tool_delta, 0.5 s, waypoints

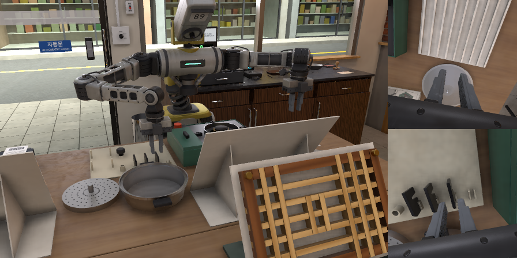R -144 502 1081, 0 100 0, 95 0 31, 20. L 410 390 1236, 0 100 1, 95 0 30, 24. Base. Camera 564, 0 36 93, 100 1 0

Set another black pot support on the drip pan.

R499501528500501500501
